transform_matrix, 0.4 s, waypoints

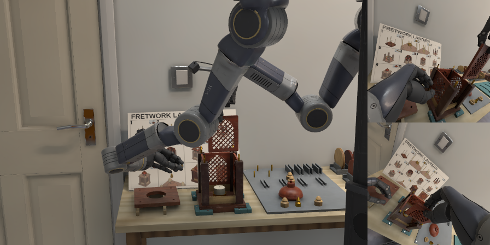R 423 61 300, 2 -2 -100, 88 -47 3, 1, tips 16 39 125, 24 55 126, 7 55 126, -10 43 56, -22 42 51. L 501 167 146, -36 -80 -49, -83 51 -22, 11, tips 15 -34 124, 21 -60 126, 4 -60 125, -12 -60 122, -28 -62 109. Base. Camera -662 887 581, 82 -53 -21, -54 -84 -3
right matrix: 0.467 0.884 0.020 0.423 0.884 -0.467 -0.021 0.061 -0.009 0.028 -1.000 0.300; gripper: 0.001; thumb: 0.016 0.039 0.125; index: 0.024 0.055 0.126; middle: 0.007 0.055 0.126; ring: -0.010 0.043 0.056; little: -0.022 0.042 0.051
left matrix: -0.423 -0.832 -0.359 0.501 -0.328 0.510 -0.795 0.167 0.845 -0.219 -0.489 0.146; gripper: 0.011; thumb: 0.015 -0.034 0.124; index: 0.021 -0.060 0.126; middle: 0.004 -0.060 0.125; ring: -0.012 -0.060 0.122; little: -0.028 -0.062 0.109
base: 0.000 0.000 0.000

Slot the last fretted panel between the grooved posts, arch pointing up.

right matrix: 0.485 0.874 0.017 0.423 0.874 -0.485 -0.022 0.069 -0.010 0.026 -1.000 0.276; gripper: 0.000; thumb: 0.018 0.060 0.116; index: 0.022 0.044 0.122; middle: 0.006 0.044 0.120; ring: -0.011 0.042 0.056
left matrix: -0.423 -0.832 -0.359 0.502 -0.329 0.510 -0.795 0.167 0.844 -0.218 -0.490 0.145; gripper: 0.010; middle: 0.004 -0.059 0.126
